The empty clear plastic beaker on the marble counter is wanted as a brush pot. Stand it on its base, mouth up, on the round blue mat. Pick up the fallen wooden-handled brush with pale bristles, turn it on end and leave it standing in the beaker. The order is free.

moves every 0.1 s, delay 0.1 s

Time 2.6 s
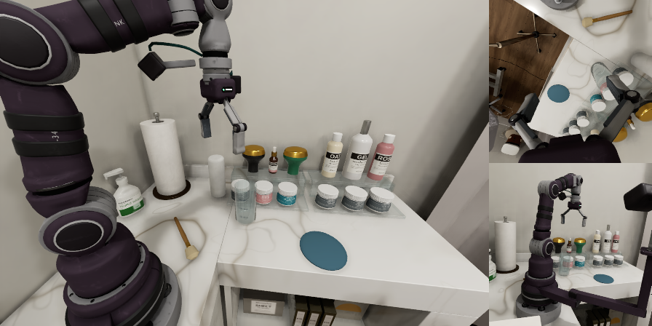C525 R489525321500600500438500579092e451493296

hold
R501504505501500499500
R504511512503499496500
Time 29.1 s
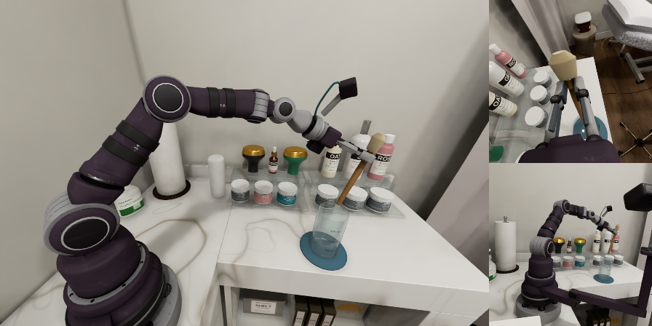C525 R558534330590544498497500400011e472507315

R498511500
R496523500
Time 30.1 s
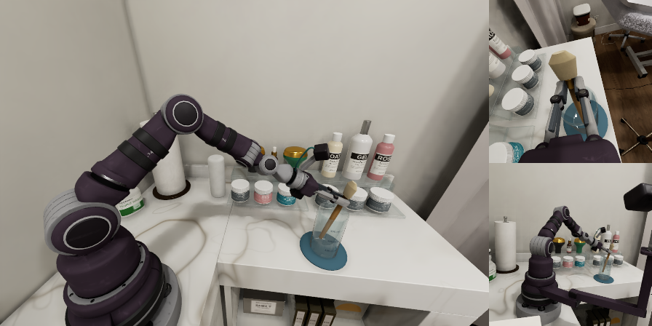C525 R553564330590544498497500400011e474514321

R496518500
R497514500
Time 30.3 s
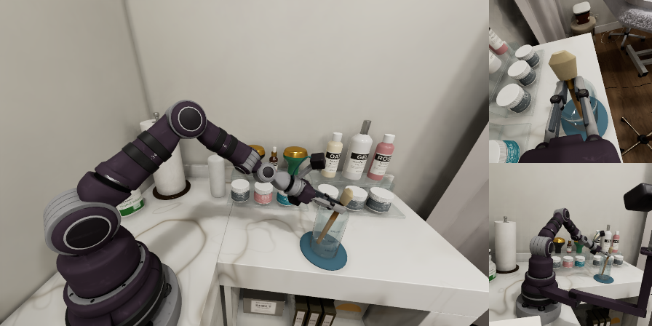C525 R552567330590544498497500400011e475516322

R498509500
hold
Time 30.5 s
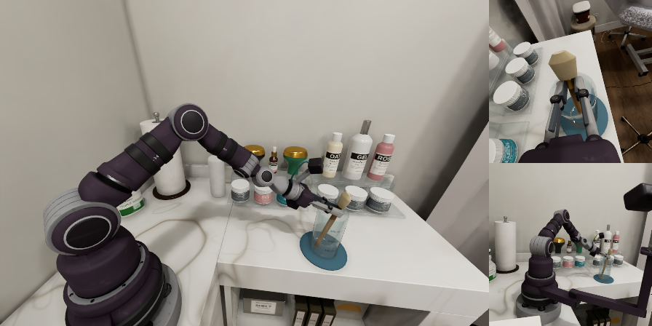C525 R551569330590544498498500400011e475516323

hold
hold
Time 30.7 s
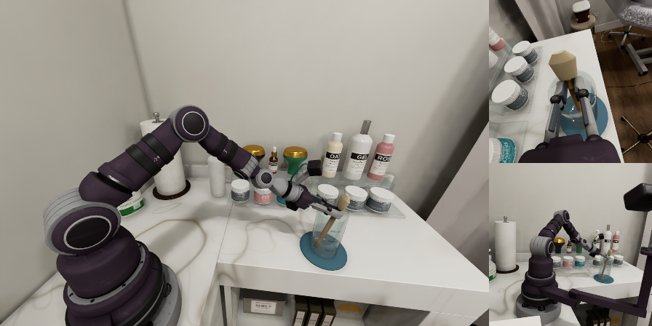C525 R551569330590544498497500400011e475517323

R500500500500500500514
R500500500500500500509
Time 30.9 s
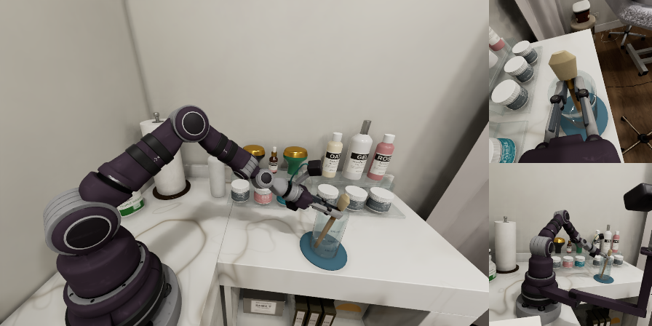C525 R551569330590544498497500400011e475517323

hold
hold
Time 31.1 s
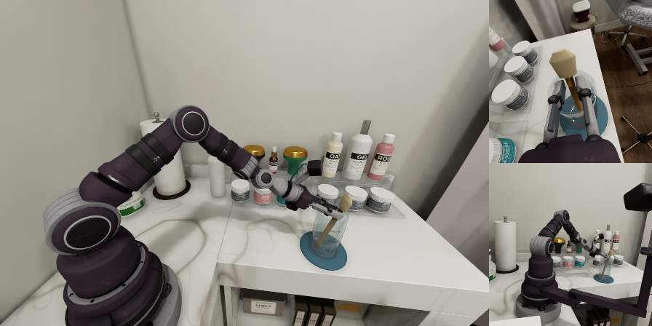C525 R551569330590544498497500400024e475517323

hold
hold
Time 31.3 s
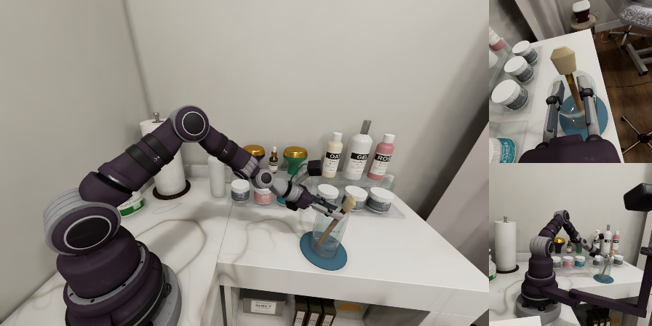C525 R551569330590544498497500400020e475517323

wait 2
R491492500500500500507
R483483501500500500537
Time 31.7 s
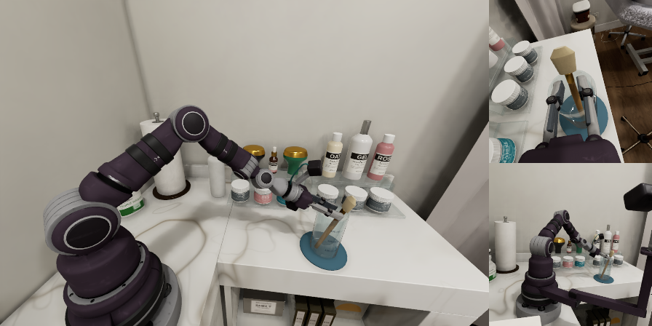C525 R551569330590544498497500400020e475517323

R475468501
R473457501500500500540
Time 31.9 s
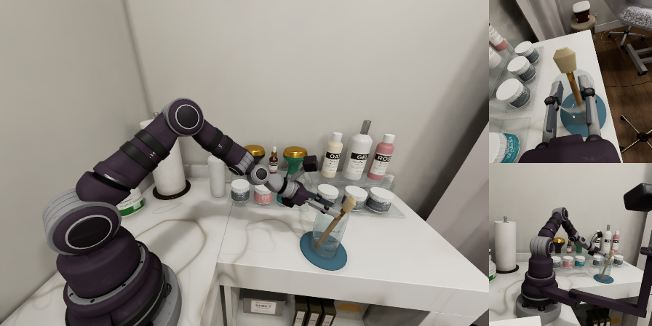C525 R548566330590544498498500400028e473514323

R474453500500500500540
R477456500500500500540
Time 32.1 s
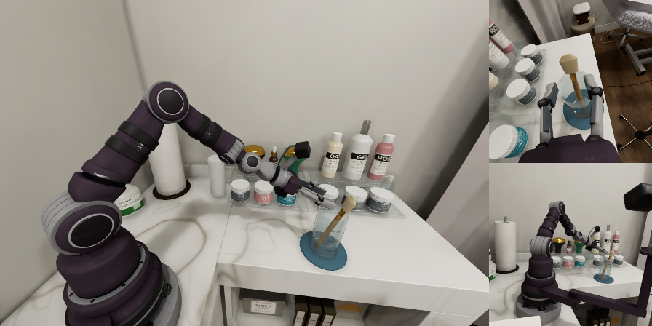C525 R543558330590544498498500400044e468508320

R482464500500501500540
R486473500500501500535
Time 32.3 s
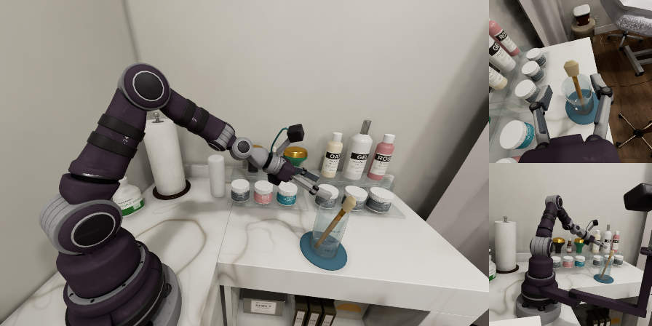C525 R538549330590544498498501400066e462501315

R492484500
hold
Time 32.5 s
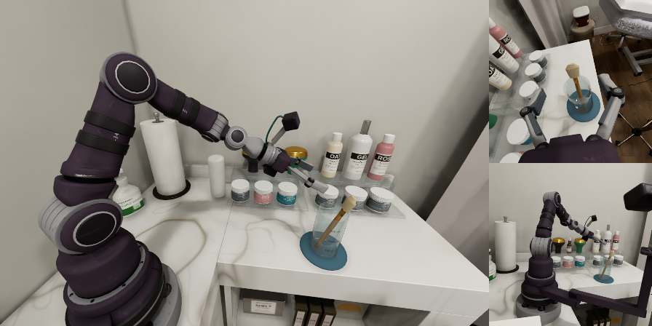C525 R536545330590544498497500400084e460500313

hold
hold
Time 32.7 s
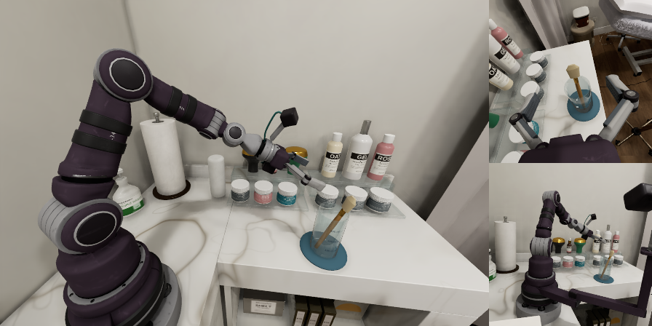C525 R536545330590544497497500400092e459500313

hold
hold
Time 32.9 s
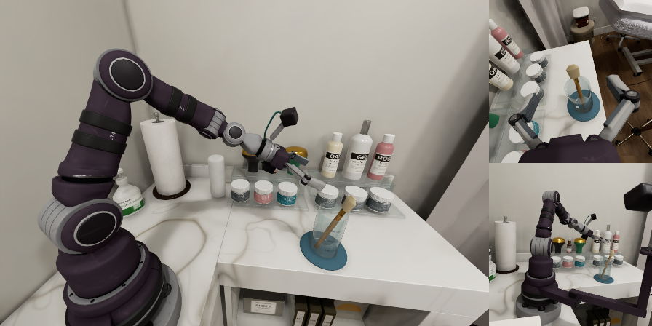C525 R536545330590544497497500400092e459500313

hold
hold
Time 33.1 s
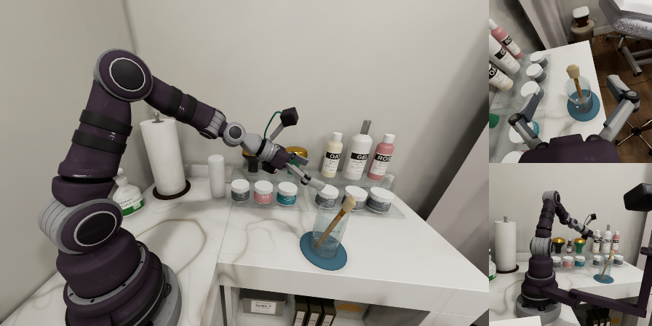C525 R536545330590544497497500400092e459500313

hold
hold
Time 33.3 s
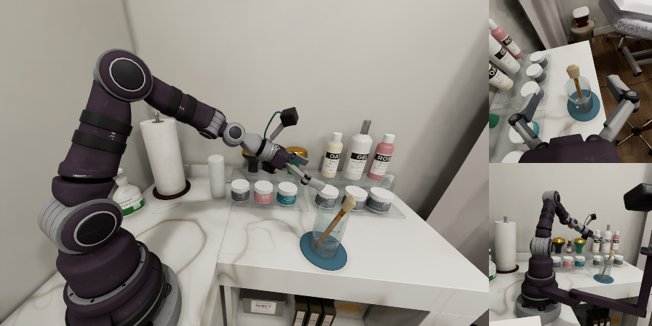C525 R536545330590544497497500400092e459500313

hold
hold
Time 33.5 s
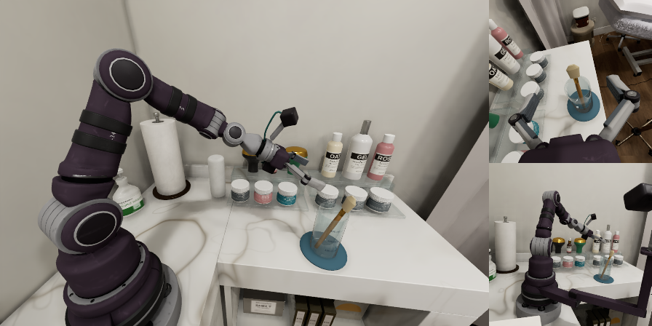C525 R536545330590544497497500400092e459500313

done
